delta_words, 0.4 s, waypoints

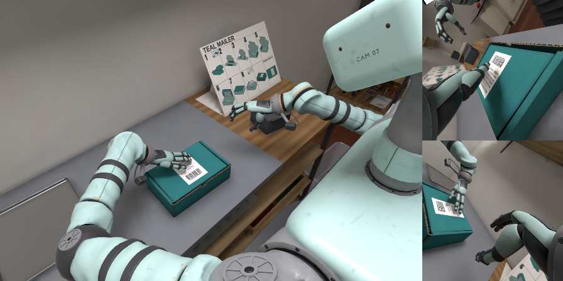R 98 550 665, -43 90 11, -87 -44 22, 60, tips 12 3 104, 18 75 105, 3 75 105. L -145 656 555, -8 98 15, -84 1 -54, 25, tips 47 -87 62, 22 -120 82, 4 -129 86. Base. Camera 1575, 0 68 73, 100 0 0

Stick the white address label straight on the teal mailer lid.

R right 0 tipaway 0 open 1t500500500i500500500m500500500 L right 2 down 8 away 4 tipaway 0 open 1t500500500i500500500m500501501
